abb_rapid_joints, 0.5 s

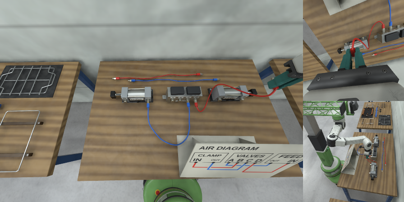R joints 87 102 -103 126 92 -72 45, 696 -255 1141, 0 0 -100, 14 99 0, 14. Torso joints 592. Base. Head 0 69. Camera 498 195 1487, 36 0 -93, 0 -100 0
MoveAbsJ [87.4,102.1,-103.0,126.3,92.3,-72.5,45.0], vmax, fine, tool0;
g_MoveTo 14.4;
Set_torso [592.5];
Set_base [0.0,0.0,0.0];
Set_head [0.0,68.8];

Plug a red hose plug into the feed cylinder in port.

MoveAbsJ [86.1,106.2,-97.4,127.0,99.1,-74.4,48.2], vmax, fine, tool0;
g_MoveTo 0.0;
Set_torso [587.7];
